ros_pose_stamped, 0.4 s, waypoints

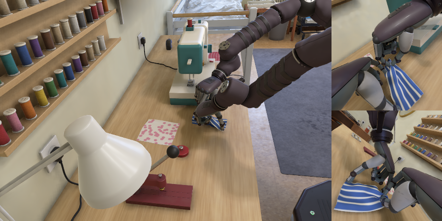R 746 -101 45, 28 25 -93, 53 76 37, 0, tips 15 36 139, 16 50 140, 7 37 65, -9 36 57, -23 35 52. L 714 -51 14, -7 -20 -98, -94 34 0, 61, tips 13 11 140, 16 -95 140, 7 -35 80, -9 -33 71, -22 -32 62. Camera 677 841 674, 20 -81 -55, -98 -19 -8
right_pose: {position: {x: 0.7463, y: -0.1011, z: 0.0446}, orientation: {x: 0.302, y: 0.933, z: 0.167, w: 0.097}}
right_gripper: {position: 0.0000}
right_thumb: {thumb_x: 0.0147, thumb_y: 0.0360, thumb_z: 0.1390}
right_index: {index_x: 0.0156, index_y: 0.0504, index_z: 0.1403}
right_middle: {middle_x: 0.0072, middle_y: 0.0371, middle_z: 0.0654}
right_ring: {ring_x: -0.0089, ring_y: 0.0364, ring_z: 0.0573}
right_little: {little_x: -0.0233, little_y: 0.0354, little_z: 0.0520}
left_pose: {position: {x: 0.7145, y: -0.0512, z: 0.0139}, orientation: {x: 0.573, y: -0.813, z: 0.059, w: 0.087}}
left_gripper: {position: 0.0610}
left_thumb: {thumb_x: 0.0133, thumb_y: 0.0106, thumb_z: 0.1395}
left_index: {index_x: 0.0160, index_y: -0.0955, index_z: 0.1401}
left_middle: {middle_x: 0.0068, middle_y: -0.0353, middle_z: 0.0802}
left_ring: {ring_x: -0.0087, ring_y: -0.0326, ring_z: 0.0705}
left_little: {little_x: -0.0224, little_y: -0.0319, little_z: 0.0622}

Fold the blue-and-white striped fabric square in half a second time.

right_pose: {position: {x: 0.7465, y: -0.1015, z: 0.0444}, orientation: {x: 0.302, y: 0.933, z: 0.168, w: 0.097}}
right_thumb: {thumb_x: 0.0160, thumb_y: 0.0459, thumb_z: 0.1359}
right_index: {index_x: 0.0170, index_y: 0.0396, index_z: 0.1359}
right_middle: {middle_x: 0.0071, middle_y: 0.0369, middle_z: 0.0658}
right_ring: {ring_x: -0.0088, ring_y: 0.0361, ring_z: 0.0577}
right_little: {little_x: -0.0232, little_y: 0.0351, little_z: 0.0523}
left_pose: {position: {x: 0.7201, y: -0.0498, z: 0.0113}, orientation: {x: 0.573, y: -0.813, z: 0.061, w: 0.088}}
left_gripper: {position: 0.0602}
left_thumb: {thumb_x: 0.0133, thumb_y: 0.0096, thumb_z: 0.1395}
left_index: {index_x: 0.0150, index_y: -0.0959, index_z: 0.1405}
left_middle: {middle_x: 0.0068, middle_y: -0.0353, middle_z: 0.0803}
left_ring: {ring_x: -0.0087, ring_y: -0.0326, ring_z: 0.0706}
left_little: {little_x: -0.0224, little_y: -0.0319, little_z: 0.0621}
